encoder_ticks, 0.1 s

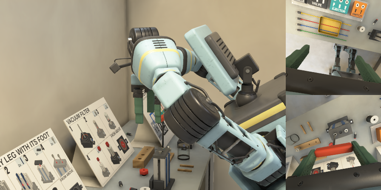R joints 159 29 -97 100 -57 97 79, 447 -115 275, -1 -4 -100, 14 99 -4, 84. L joints 170 48 -94 97 128 -115 57, 411 264 385, 0 -1 -100, 0 -100 1, 110. Torso joints 330. Base. Camera 110 1341 679, 27 -94 -21, -96 -27 -2
3853,2375,939,3188,1398,3156,2948,84,3980,2589,979,3150,3506,734,2698,110,330,0,0,2048

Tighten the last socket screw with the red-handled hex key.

3858,2367,946,3171,1407,3172,2933,74,3980,2589,979,3150,3505,734,2698,110,331,0,0,2048
